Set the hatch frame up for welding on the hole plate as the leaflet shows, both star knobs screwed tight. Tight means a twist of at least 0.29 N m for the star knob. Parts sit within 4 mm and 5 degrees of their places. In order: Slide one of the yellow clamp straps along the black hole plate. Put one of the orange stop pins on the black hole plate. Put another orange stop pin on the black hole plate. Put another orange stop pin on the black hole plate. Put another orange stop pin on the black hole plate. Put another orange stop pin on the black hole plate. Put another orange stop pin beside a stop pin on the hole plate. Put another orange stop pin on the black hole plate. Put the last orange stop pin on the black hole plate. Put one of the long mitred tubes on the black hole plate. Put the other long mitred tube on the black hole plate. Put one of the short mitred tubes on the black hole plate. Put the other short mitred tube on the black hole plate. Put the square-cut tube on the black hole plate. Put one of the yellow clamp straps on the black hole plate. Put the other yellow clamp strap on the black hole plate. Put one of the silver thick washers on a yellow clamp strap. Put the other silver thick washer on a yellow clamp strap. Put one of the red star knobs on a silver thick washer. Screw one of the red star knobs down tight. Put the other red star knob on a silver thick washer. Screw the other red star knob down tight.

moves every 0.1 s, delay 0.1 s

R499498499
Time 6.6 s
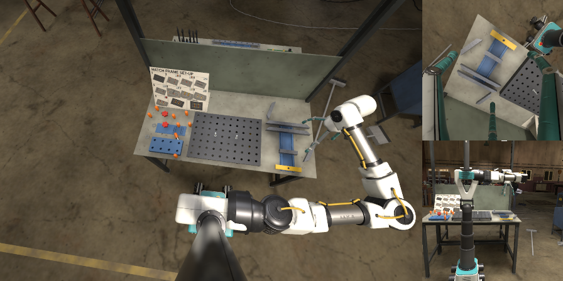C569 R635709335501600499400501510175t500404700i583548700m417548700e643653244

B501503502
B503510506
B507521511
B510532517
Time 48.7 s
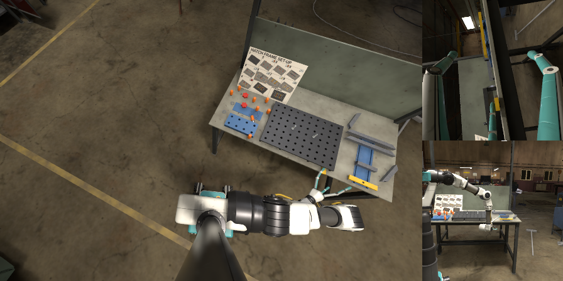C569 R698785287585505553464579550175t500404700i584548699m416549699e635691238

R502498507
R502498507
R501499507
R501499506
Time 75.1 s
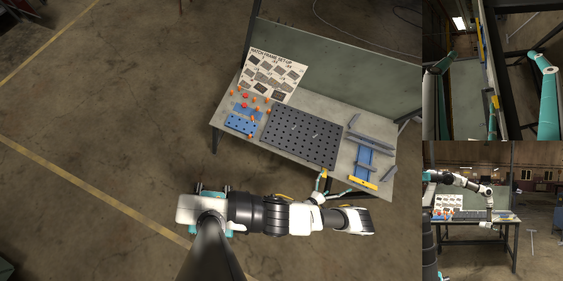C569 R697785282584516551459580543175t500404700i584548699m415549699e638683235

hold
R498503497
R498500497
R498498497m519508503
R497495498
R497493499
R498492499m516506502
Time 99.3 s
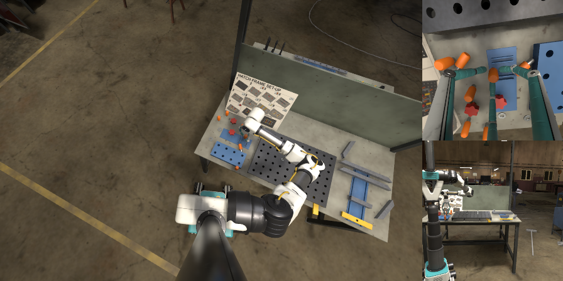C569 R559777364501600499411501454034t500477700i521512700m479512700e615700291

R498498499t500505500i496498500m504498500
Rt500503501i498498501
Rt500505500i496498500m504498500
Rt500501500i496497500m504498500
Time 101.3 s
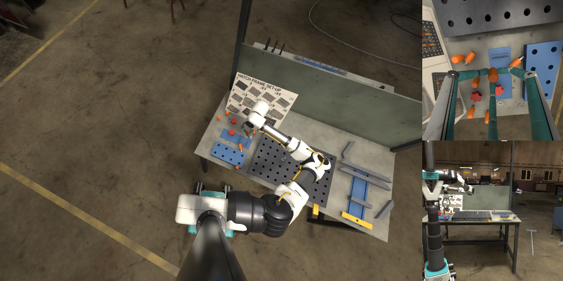C569 R560759364501600500411501454018t500486699i514509699m487508699e618693292

R551482486500504500500
R558490484500504500500
R562493482500504500500
R562494481500504500500
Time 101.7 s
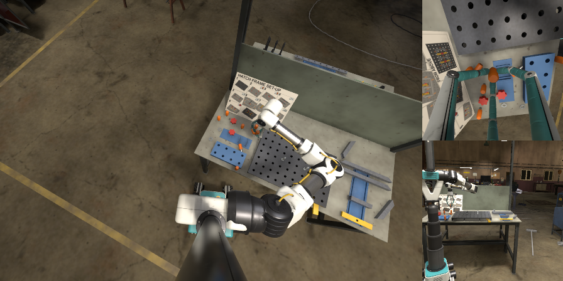C569 R575752360501600500410500457018t500486698i514509699m487508699e627686283

R561493482500505500500
R560494481500506500500
R559495479500508500500
R557498475500509500500
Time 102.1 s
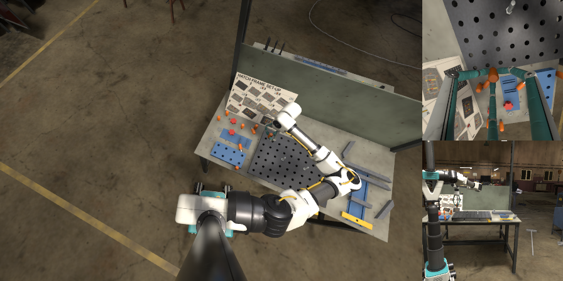C569 R598750354500600499407500463018t500486698i514509699m487508699e636678267

R556500474500509500500
R557501474500509500500
R558500475500509500500
R558500475500510500500
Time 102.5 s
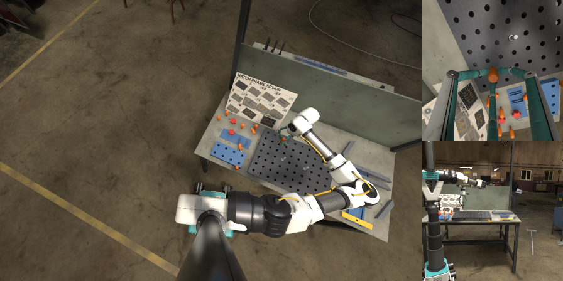C569 R617751346500600499404499473018t500486698i514509699m487508699e640670255

R558500474500510500500
R558501473500510500500
R558502475500509500500
R558502476500509500500
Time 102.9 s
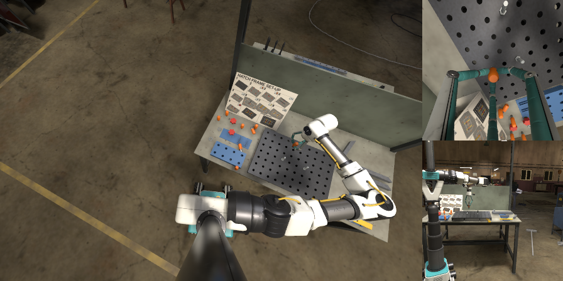C569 R633752339499600499402499482018t500486698i514509699m487508699e642664247

R559500476501510500500
R558500476501509500500
R555502477500509500500
R548507480500507500500
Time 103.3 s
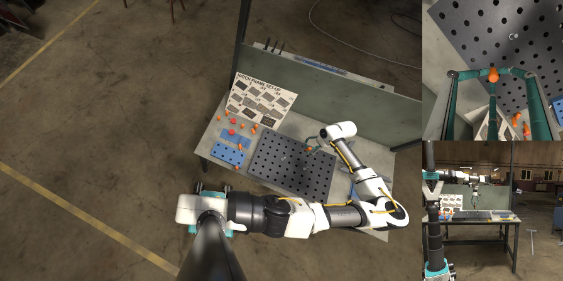C569 R653753331498600500400498493018t500486698i514509699m487508699e642658241

R539512483500505500500t500517494m523487490
R530516486500503499500
R522518488500502499500
R516517491
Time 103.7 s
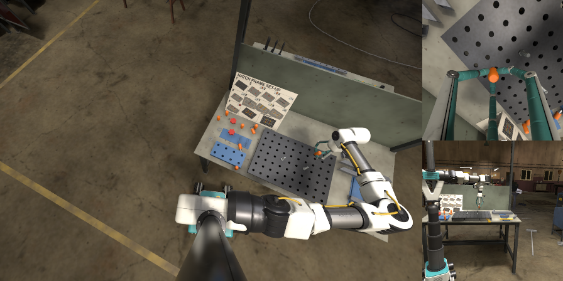C569 R667757326497600500400497499018t500486698i515509699m487508699e642657240

R511515493
R507511495
hold
hold
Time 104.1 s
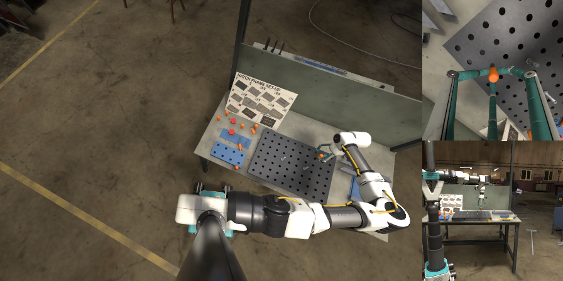C569 R672763323498600500400498500018t500486698i515509699m487508699e642658241

hold
R499498499
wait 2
R499499498500500501500
R500501497
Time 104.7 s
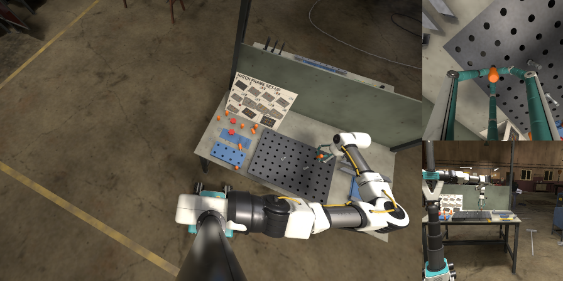C569 R672764323498600500400498500018t500486698i515509699m487508699e642659241

R500504497
R500505498
R499505499
R499503499
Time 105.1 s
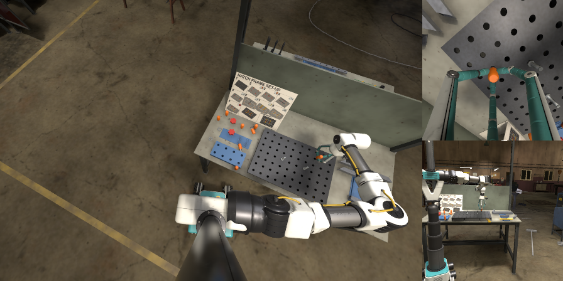C569 R673765323497600500400497500018t500486698i515509699m487508699e642659241

R498502499
R499502498
R498502498
R498503498
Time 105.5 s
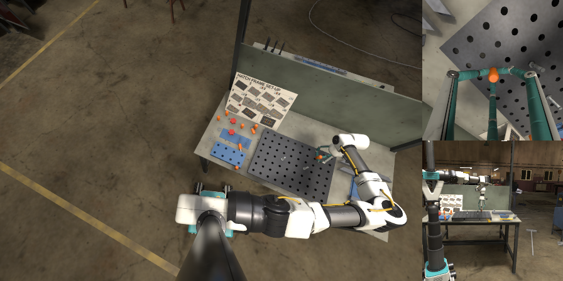C569 R673767323497600500400497500018t500486698i515509699m487508699e642660241

R498503498
R498504498
R498506499
R498508499
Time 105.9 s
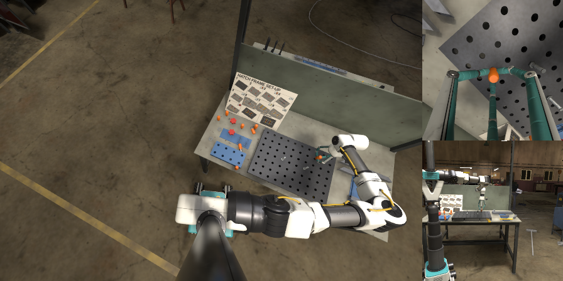C569 R673768323497600500400497500018t500486698i514509699m487508699e642660242

R499498499t501516495i476483489m524487489
R499498498
hold
hold
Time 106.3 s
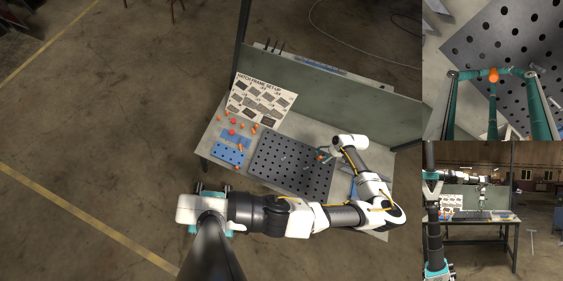C569 R673768323497600500400497500018t500486699i515509699m488508699e642660242

hold
R498499499
R497499499
hold
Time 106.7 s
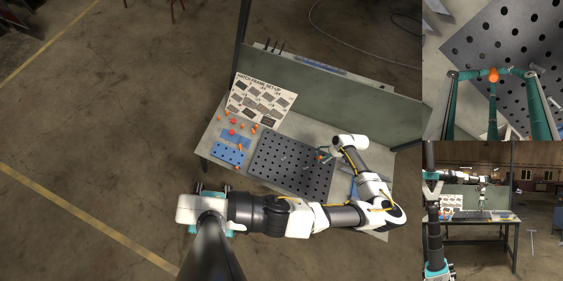C569 R673768322497600500400497500018t500485699i515508699m488508699e642660242

R497500500
R497500500500500501500
R497502500
R498503499
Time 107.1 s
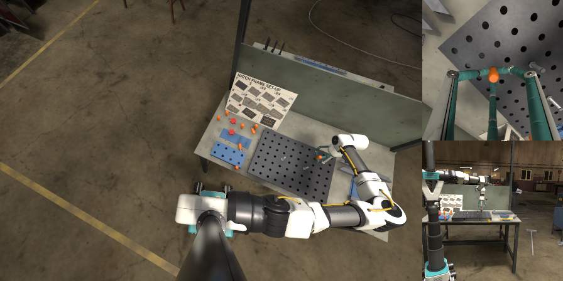C569 R673768323497600500400497500018t500485699i515508699m488508699e642660242

R498504499
R498505499t501517495m522487490
R498507500
R498508500
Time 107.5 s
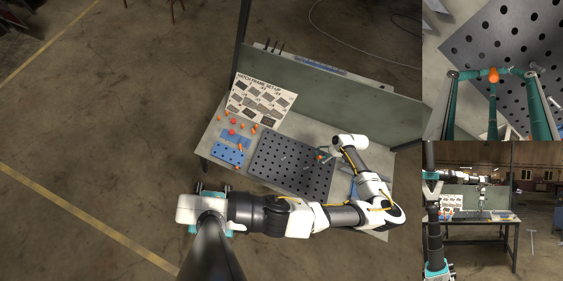C569 R673768323497600500400497501018t500486699i515508699m488508699e643661242

R498509500
R499499499500500500500
R499498499
hold
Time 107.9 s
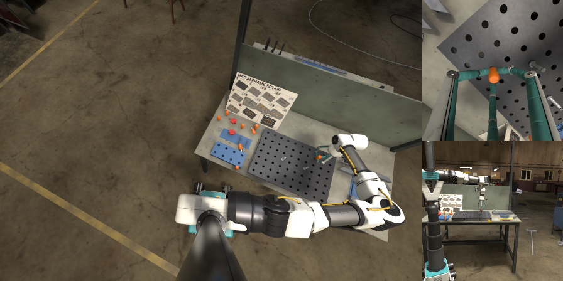C569 R673768323497600500400497501018t500485699i515508699m488507699e643661242

hold
hold
hold
R498500500t501525490i466480482m531482484
R498501500t501535485i455474473m542476475
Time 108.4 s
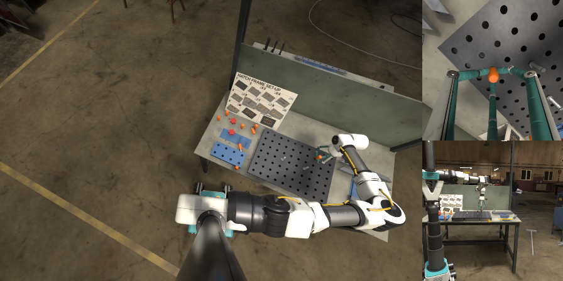C569 R673768323497600500400497501018t500485699i515508699m488507698e642661242

Rt501535484i454473472m543475474
R498499499t501534485i454472472
Rt501534485
hold
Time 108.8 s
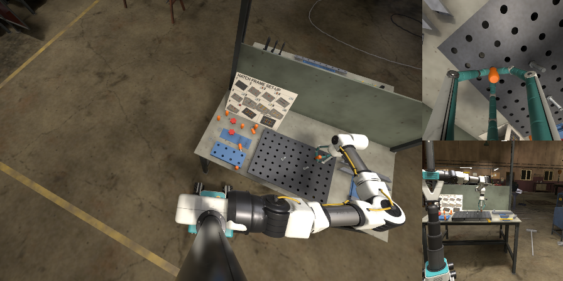C569 R673768323497600500400497501017t500486698i514509699m488507698e642661242

R498498500
hold
R499499500
R499499500
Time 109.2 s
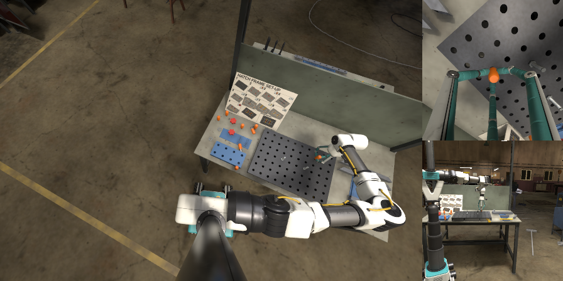C569 R672768323497600500400497500017t500486698i514509699m488507698e642661242

R499500500
R499502499
R499503499
R499505499
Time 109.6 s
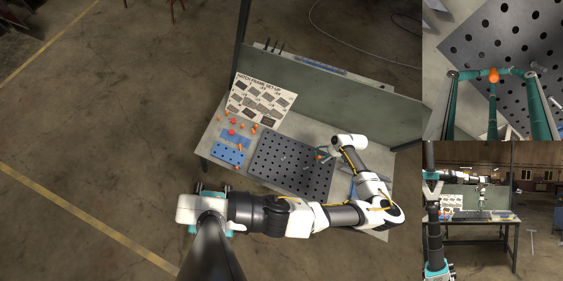C569 R672769323497600500400497501017t500486698i514509699m488507698e642661242

R498506499
R498507499500500501500
R499507499501500501500
R499507499
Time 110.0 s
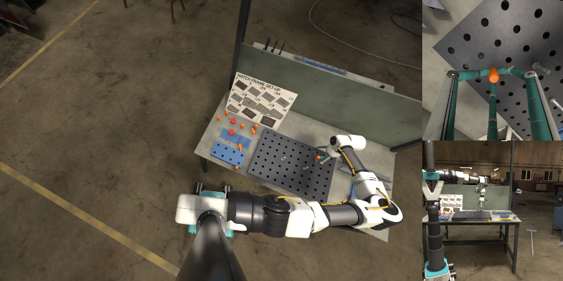C569 R672772323496600500400496500017t500486698i514509699m488507698e642662243

R498507499t501534485m543476474
R498507499t501534485
R498508499500500501500t501534485m542476475
R498509499t501533485
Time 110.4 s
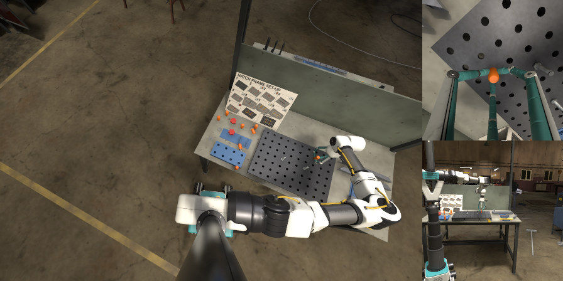C569 R673773324496600501400496500017t500486698i514509699m488507698e642663244

R497509499500500502500t501533485
R497510499499500502500t501533486
R497509499499500502500
R497509499499500502500t500535484i455473474m543475475
